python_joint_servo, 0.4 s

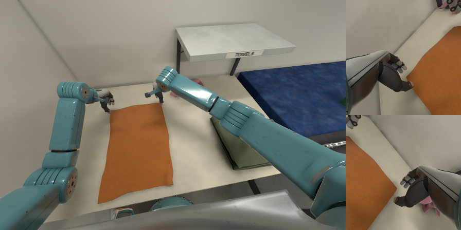R joints 64 5 -59 66 27 -68 38, 625 -4 87, 0 0 -100, 97 24 0, 40, tips 15 19 124, 21 75 125, 4 74 125. L joints 39 14 -10 90 15 -82 7, 602 249 87, 0 0 -100, -100 5 0, 40, tips 15 -19 124, 21 -75 126, 4 -75 126. Torso joints 311. Base. Head -8 52. Camera 143 -9 559, 61 -9 -79, -14 -99 0
right.servo_j([1.124, 0.080, -1.025, 1.157, 0.463, -1.195, 0.661])
right.gripper.move(0.040)
right.move_thumb(0.015, 0.019, 0.124)
right.move_index(0.021, 0.075, 0.125)
right.move_middle(0.004, 0.074, 0.125)
left.servo_j([0.673, 0.239, -0.166, 1.566, 0.253, -1.427, 0.120])
left.gripper.move(0.040)
left.move_thumb(0.015, -0.019, 0.124)
left.move_index(0.021, -0.075, 0.126)
left.move_middle(0.004, -0.075, 0.126)
torso.move(0.311)
base.move(0.000, 0.000, 0.000)
head.move(-0.138, 0.909)

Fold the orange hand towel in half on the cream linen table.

right.servo_j([1.125, 0.079, -1.025, 1.155, 0.464, -1.194, 0.660])
right.move_index(0.022, 0.075, 0.125)
left.servo_j([0.673, 0.239, -0.166, 1.564, 0.254, -1.427, 0.120])
left.move_index(0.022, -0.074, 0.126)
left.move_middle(0.004, -0.074, 0.126)
base.move(0.024, 0.016, 0.000)
